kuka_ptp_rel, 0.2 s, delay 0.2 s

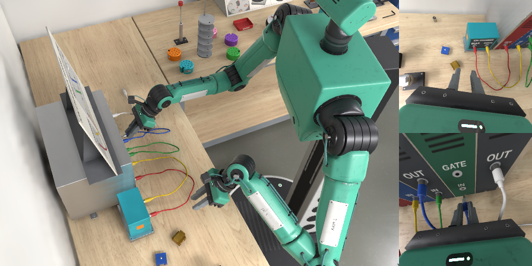R joints 19 18 -24 97 16 -65 12, 676 -178 64, 65 17 -74, 25 -97 -1, 13. L joints 9 35 -28 138 11 -95 43, 477 221 176, 62 1 -78, 1 -100 0, 25. Torso joints 779. Base. Camera 611 824 1327, -13 -60 -79, -99 17 4

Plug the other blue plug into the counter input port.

R: PTP_REL {A1 0.84, A2 -0.53, A3 -0.22, A4 -1.35, A5 -0.08, A6 0.36, A7 -0.18}
R: GRIP(0.0)
